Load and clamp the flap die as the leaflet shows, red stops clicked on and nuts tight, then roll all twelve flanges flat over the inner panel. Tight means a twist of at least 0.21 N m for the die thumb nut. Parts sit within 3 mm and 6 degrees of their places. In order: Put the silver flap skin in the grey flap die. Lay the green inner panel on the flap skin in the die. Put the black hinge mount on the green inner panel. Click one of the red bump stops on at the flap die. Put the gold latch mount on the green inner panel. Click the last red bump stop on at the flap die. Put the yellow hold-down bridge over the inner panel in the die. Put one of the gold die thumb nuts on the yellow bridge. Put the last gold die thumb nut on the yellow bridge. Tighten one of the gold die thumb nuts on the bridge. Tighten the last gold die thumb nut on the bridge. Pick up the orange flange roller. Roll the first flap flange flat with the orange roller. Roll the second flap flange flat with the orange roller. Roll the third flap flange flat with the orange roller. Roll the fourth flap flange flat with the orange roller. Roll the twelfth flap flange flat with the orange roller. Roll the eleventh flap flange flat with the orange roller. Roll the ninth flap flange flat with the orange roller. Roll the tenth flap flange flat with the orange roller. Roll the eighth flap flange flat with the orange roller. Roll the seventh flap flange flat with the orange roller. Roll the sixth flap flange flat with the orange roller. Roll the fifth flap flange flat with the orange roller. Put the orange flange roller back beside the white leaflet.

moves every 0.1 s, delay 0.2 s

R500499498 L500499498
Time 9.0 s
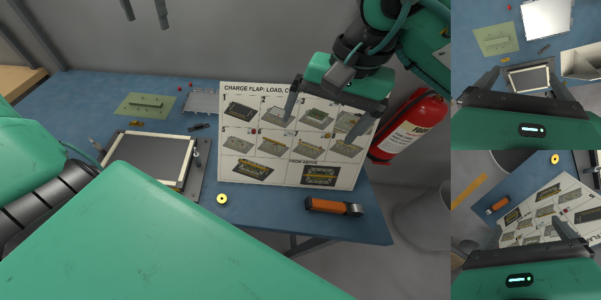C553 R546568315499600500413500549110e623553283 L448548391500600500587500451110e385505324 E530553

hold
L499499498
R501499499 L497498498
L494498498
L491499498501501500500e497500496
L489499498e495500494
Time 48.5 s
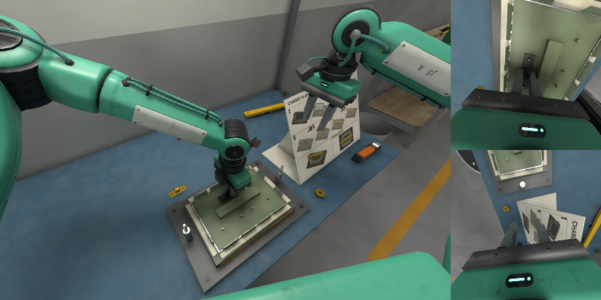C545 R560576353499600500444499583039e638551312 L505623327500600500556499417013e424525318 E490545

hold
hold
hold
hold
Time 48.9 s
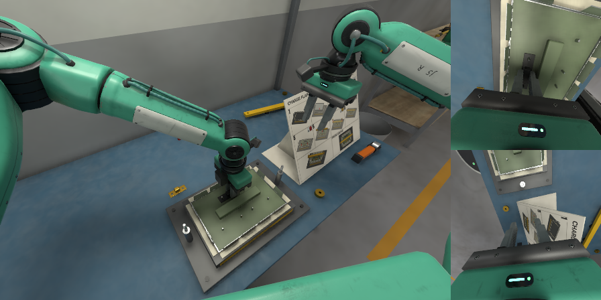C545 R560576353499600500444499583039e638551312 L505623327501600499556499417013e423525317 E490545

hold
L499499499501500500515
L499499499501500500512
L499499499500500500500
hold
R495494500500499500500 L499492499
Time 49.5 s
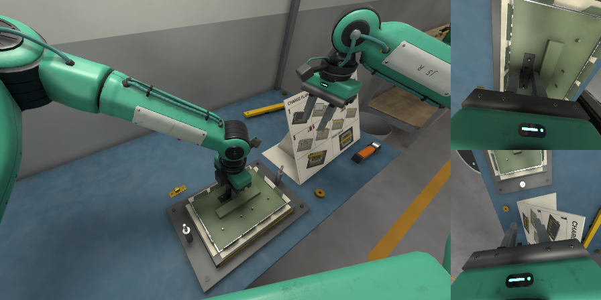C545 R560576353499600500444499583039e638551312 L505623327500600500556500417025e423525317 E490545

R489485503501498499500e491488509 L499479499
R475485508501495498500e482474516 L485472500
R458494515502493498500e469474527 L461475502
R447505520502491497500e459484535 L443482504
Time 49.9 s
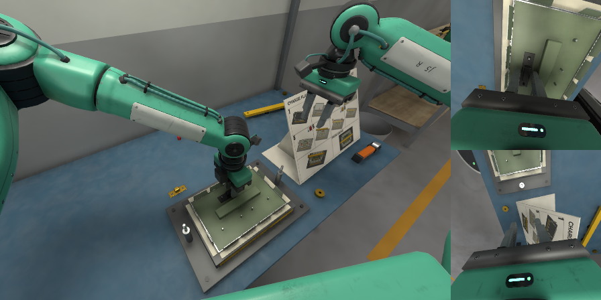C545 R557572354500600501442499581039e634545316 L504618327500600500556500417025e419521315 E490545

R445514523503490497500 L436489504
R448520524503489497500 L436494504e445500475
R450523524504488497500 L439498503e448503474
R450524524504487497500 L440499503e451505472
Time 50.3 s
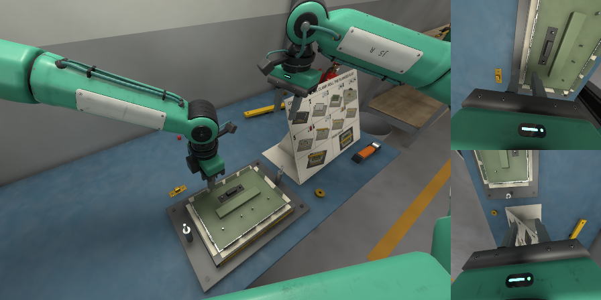C545 R536576363504600504431500573039e617541330 L481611329501600500556499417025e397518305 E490545

R448524523505487497500 L439499503e452507469
R448524522505487497500 L446499503e461507472
R448524523505486497500 L460499502e473506479
R448523524505486498500 L477499501
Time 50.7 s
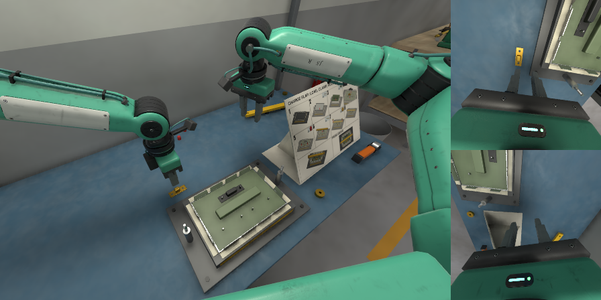C545 R515586373508599510419500559039e596543341 L456611331501600500556499417025e376521292 E490545

R449522524506486498500
R450523523506486499500 L499499500
R449525524505486499500
R449526524505487499500
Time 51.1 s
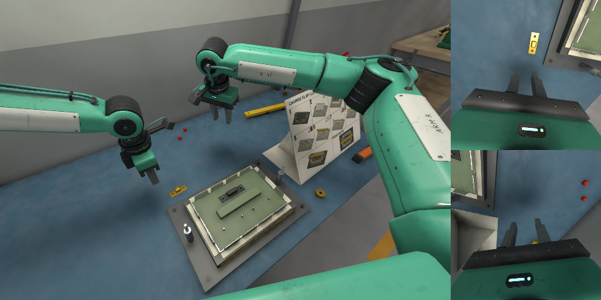C545 R492596383509598519409500541039e574546346 L447611331501600500556499417025e373522289 E490545

R449526523506487499500
R451527522506488500500
R452529521505489500500
R454530521504490500500
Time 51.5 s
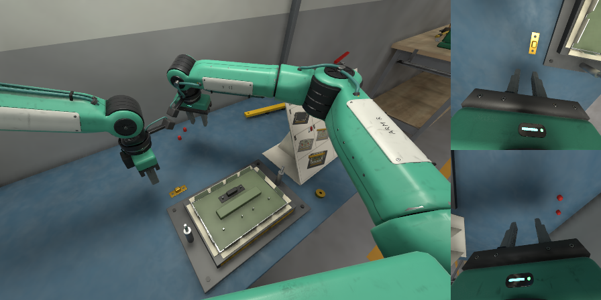C545 R470607393507596527403500523039e552552347 L447611331500600500556500417025e373522289 E490545

R456531520504491500500
R467529515504493500500
R483526508503496501500
R496518503501498501500
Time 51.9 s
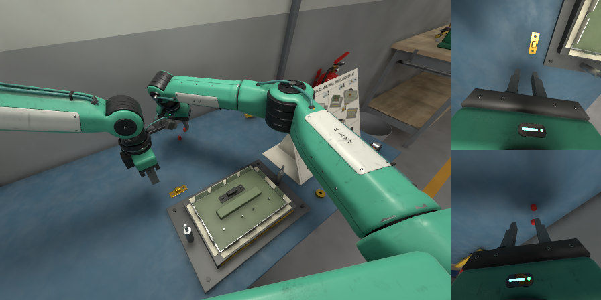C545 R451620402503595532400500509039e531560343 L447611331500600500556500417025e373522289 E490545

R502509501
R502502499
hold
hold
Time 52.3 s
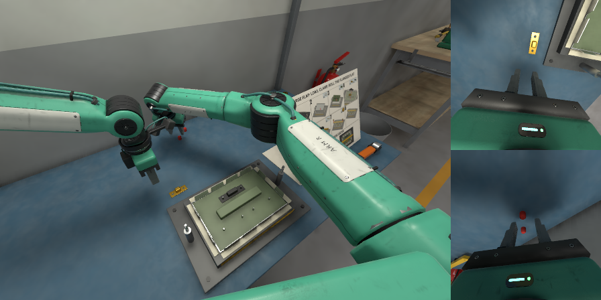C545 R448627403502594533400500507039e529563342 L448611331500600500556500417025e373522289 E490545

hold
hold
R504499499 L503499499
R504499499
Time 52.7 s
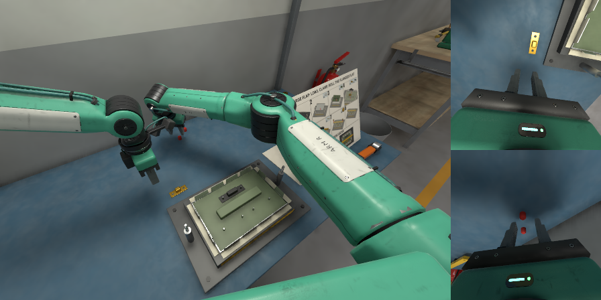C545 R448627403502594533400500507039e529563342 L447611331501600500556500417025e373522289 E490545

L503499499
hold
hold
R503506498501500500500 L510506503500500500515
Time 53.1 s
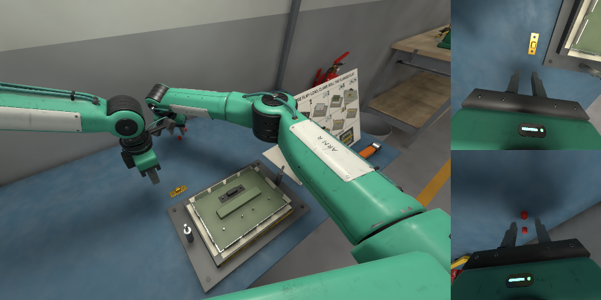C545 R449627403502594533400500507039e530563342 L448611331500600500556500417025e373521289 E490545

R504513497 L520514507500499500500
R504516498 L528525510500498501500
R502513499 L529532511e528514530
R501508498 L520532506500498500500e521515523
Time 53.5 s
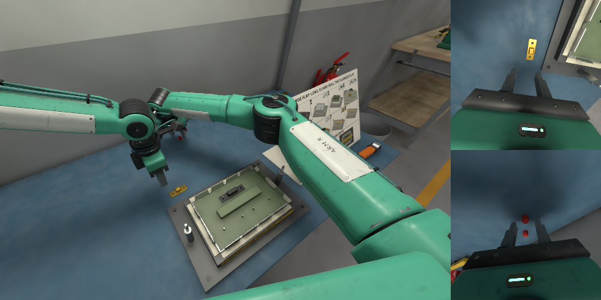C545 R450632403502594534400500507039e531566342 L455617334500600500558500418040e380524296 E490545

L508525501
L501513499
hold
L501499499
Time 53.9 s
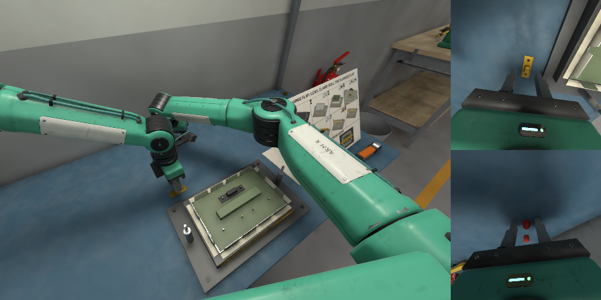C545 R449634402502594534400500507039e531567342 L460628336500600499559499419040e385529303 E490545

R502499500500500501461
hold
R501499499
hold
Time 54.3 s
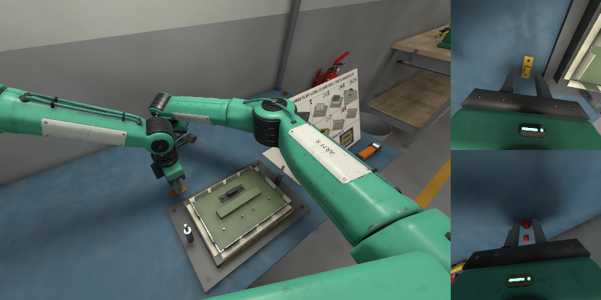C545 R450634402502594534400499507015e531567342 L460628336500600500559500419040e385529303 E490545

hold
hold
L503506499
L504514499
L503516499
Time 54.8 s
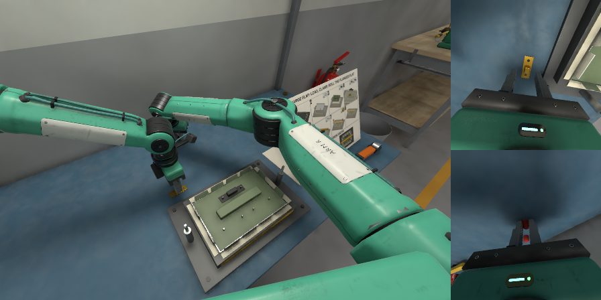C545 R449634402501594534400499507014e531567342 L460628336500600500559500419040e386530303 E490545

L502513499
L501507499
L501502499501500500500
hold
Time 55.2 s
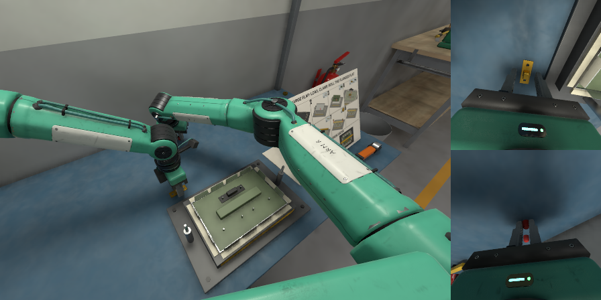C545 R449634402501594534400499507014e531567342 L461635336500600499559499419040e387533305 E490545

L501498499500500500460
hold
hold
hold
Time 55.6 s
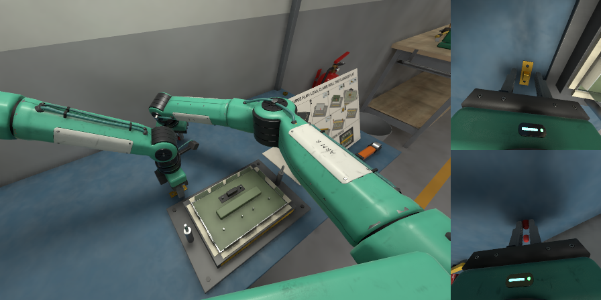C545 R449634402501594534400499507014e531567342 L461635336500600500559500419021e386533305 E490545

hold
hold
R503487499 L502484499e500491497
R507474499 L505468497e499482493
R517461497 L517455491e505476494
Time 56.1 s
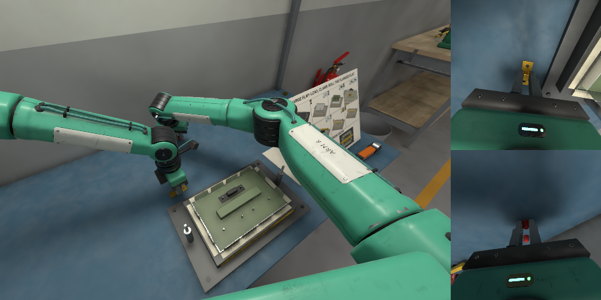C545 R450632402501594534400499507014e532566342 L461633336500600500559500419013e387532304 E490545

R527455496 L530452485500501500500e515474499
R535451496 L544458480e528476506
R538451496 L554470476500501500500e537481512
R538453495 L559484475500501500500e547490518
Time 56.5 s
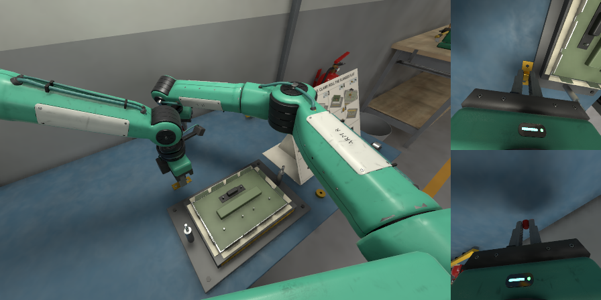C545 R459614402501594535400499506014e545556346 L472614331500600500558500419013e393520304 E490545

R538453494 L560491476500502500500e552493519
R539452494 L561496474e555496518
R539452494 L560499472e556498514
R538454493 L556506472e555503512
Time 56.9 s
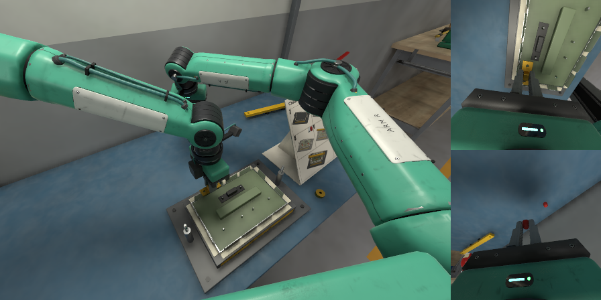C545 R475595400501594534400499506014e561545347 L497610320500600500557500418013e414515311 E490545

R535458493 L548512475500501499500e551507510
R527468495 L530518484
R518478498 L511520494
R508489499 L500513499
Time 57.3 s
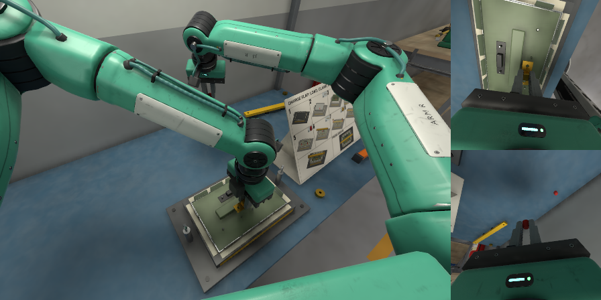C545 R489577398501594534400498506014e574537345 L516614311500600500556500417013e434517315 E490545

R501496499 L497504499
hold
hold
hold
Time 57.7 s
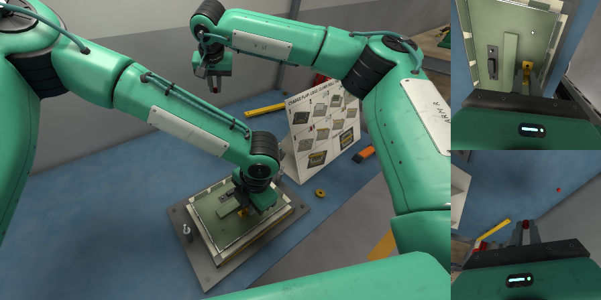C545 R492575398501594534400499507014e576535344 L517618311501600500556500417013e436519316 E490545

hold
R498499499
R497499498 L498499499
R497499498
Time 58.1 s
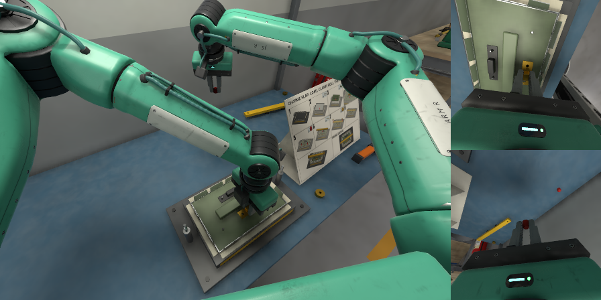C545 R492575398501594534400499507014e576535344 L517618311500600500556500417013e435519316 E490545

L498499499
hold
hold
L500500499
L499502500
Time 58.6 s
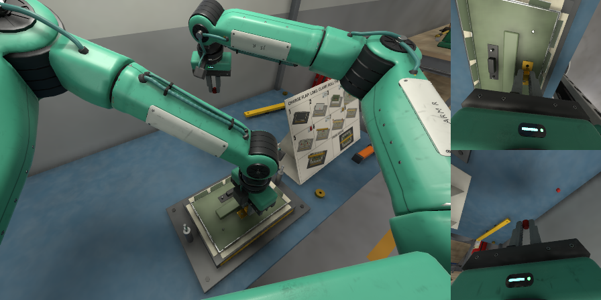C545 R491575398501594534400499507014e576535344 L516618311500600500556500417013e435519316 E490545

L499504500
L499505500
L499505499
L499504498
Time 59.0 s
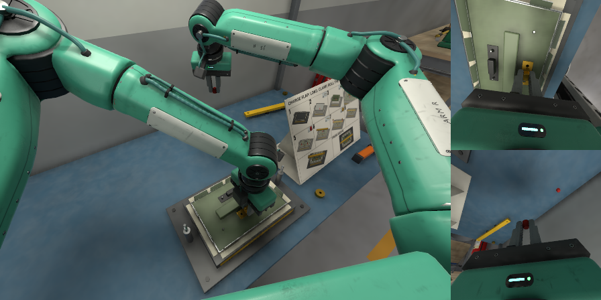C545 R491575398501594534400499507014e576535344 L516620311500600500556500417013e435520317 E490545

L499504498
L500504499
L500505499
L500504499
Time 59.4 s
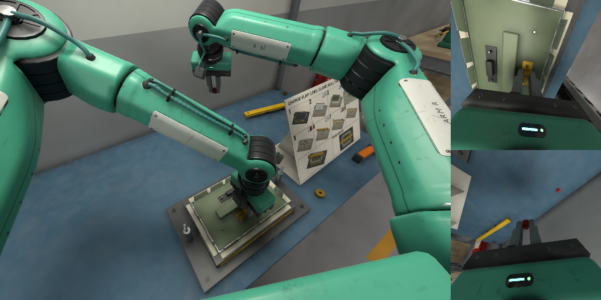C545 R491575398501594534400499507014e576535344 L516622311501600500556500417013e436521317 E490545

L500504499
L500503499
hold
L499499499
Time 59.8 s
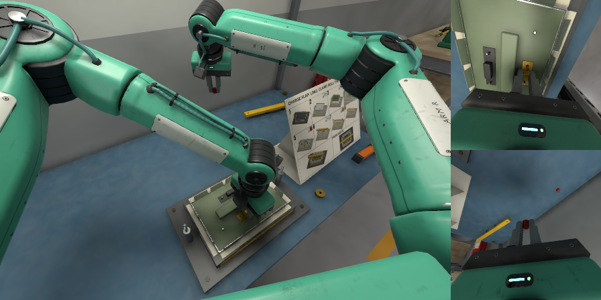C545 R491575398501594534400499507014e576535344 L516623311500600500556500417013e437522318 E490545

hold
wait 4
L499499499500500500514
L499499499500500500511
hold
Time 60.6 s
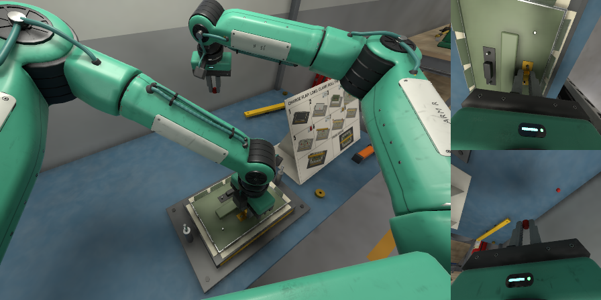C545 R491575398501594534400499507014e575535344 L516623311500600500556500417025e436522318 E490545

hold
R503502493500503500500 L500493499
R509506483500509500500 L500482499
R516511470500518500500 L488474501
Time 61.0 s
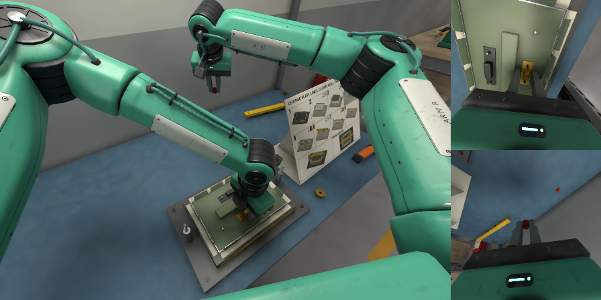C545 R492575397502594534400499508014e576535344 L516622311500600500556500417024e436522317 E490545

R522516459500527500500 L468474504
R525519454500534499500 L451480508e448487487
R525519453499537499500 L443486509
R524518455499537500500e509489495 L442492509
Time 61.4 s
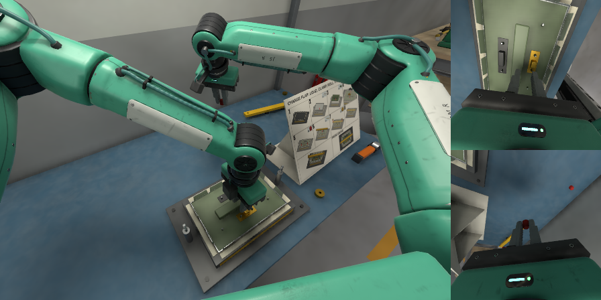C545 R500582382514594532410498543014e583536343 L505613313501600500556500417024e421516313 E490545

R524517458499538500500e507477492 L443496509
R523514459499538500500e506482493 L444498509
R522515459499538500500e506487494 L445499509
R522517460499538500500e507488494 L452500508
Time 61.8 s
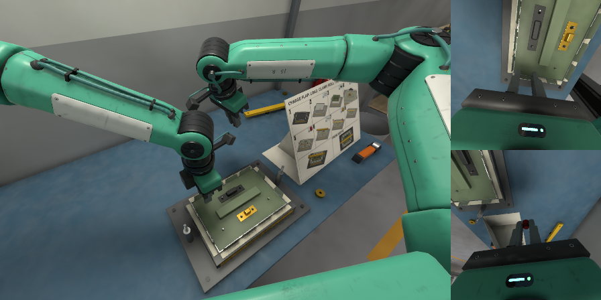C545 R511589365528594520445499584014e587530340 L481610318501600500556499417024e398516305 E490545

R522517460499538500500e511495495 L465500505
R523518459500538500500 L480500502
R523520459499538500500 L493499501
R523522457499537500500 L499499500
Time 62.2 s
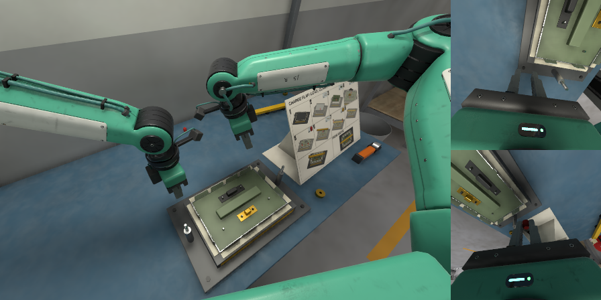C545 R521597348534594502497499600014e593528338 L465611320501600500556499417024e384518297 E490545

R523524455499537500500
R521525455500535500500e526511492
R517528460500531500500e523515493
R511527472500521500500e518521497
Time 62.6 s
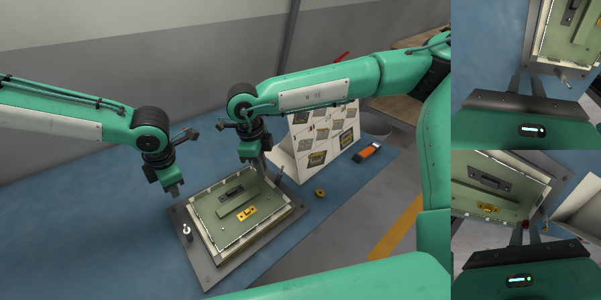C545 R530608330530594484549499587014e604533335 L465611320501600500556500417024e383518296 E490545

R505524486499511500500
R501516495
hold
R499501499
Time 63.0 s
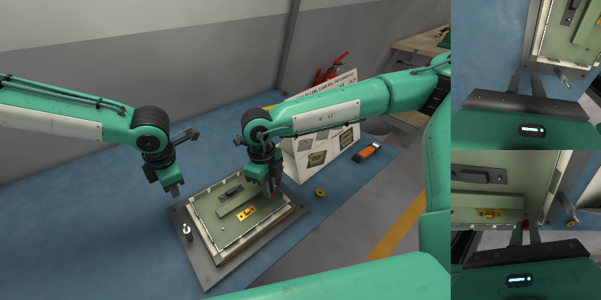C545 R533618323526594477566500575014e608540335 L465611320500600500556500417024e383518297 E490545

hold
hold
hold
hold
R501501500
